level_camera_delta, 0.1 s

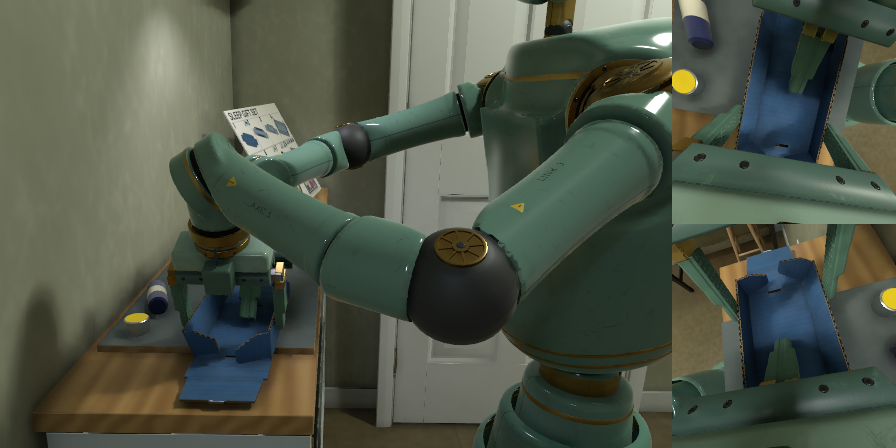R -118 321 702, -2 77 -64, -100 -1 3, 0. L -128 301 643, 1 94 34, 100 0 -3, 109. Base. Camera 349, 0 26 96, 100 -1 0

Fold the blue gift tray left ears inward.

R500511501502500499500 L504509501500499500499 B500500500
